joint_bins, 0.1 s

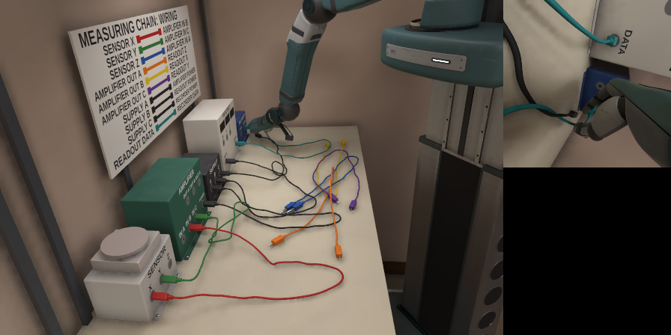R joints 73 93 68 -43 -72, 232 -660 39, -37 -76 -54, 91 -40 -6, 12, tips 15 28 124, 15 66 126, 6 44 74. Torso joints 849. Base. Camera 711 651 567, -28 -86 -44, -93 35 -9

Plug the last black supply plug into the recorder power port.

128 132 123 129 128 32 128 128 128 128 128 128 128 128 128 128 128 128 128
